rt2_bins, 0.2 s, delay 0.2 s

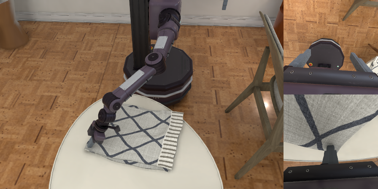R -293 -817 375, -48 -27 -84, 39 -92 7, 0. L 372 -49 765, 0 0 -100, 0 -100 0, 110. Camera 86 -1522 1489, -10 69 -71, 99 11 -3

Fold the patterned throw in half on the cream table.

0 132 134 152 128 126 126 220 128 128 128 128 128 128 0
